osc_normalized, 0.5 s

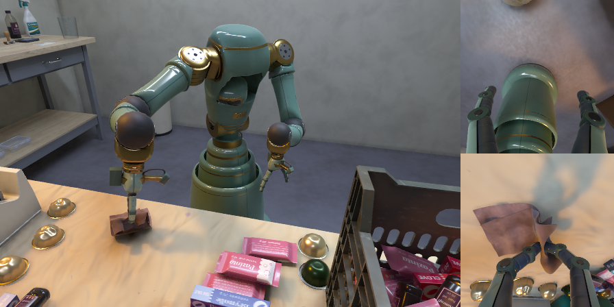R 455 -483 783, 9 -21 -97, 98 -18 12, 0, tips 0 0 95, 0 11 95. L 355 -39 643, 0 0 -100, 0 -100 0, 83, tips 0 50 96, 0 -49 97. Camera 932 -548 1165, -75 45 -48, 51 86 1

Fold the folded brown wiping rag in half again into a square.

[-0.039, 0.010, 0.017, -0.010, -0.052, -0.001, 1.00, 0.000, 0.000, 0.000, 0.000, 0.000, 0.000, 0.000, 0.000, 0.000, 0.000, 0.000, 0.000, -1.00, 0.000, 0.000, 0.000, 0.000, 0.000, 0.000]
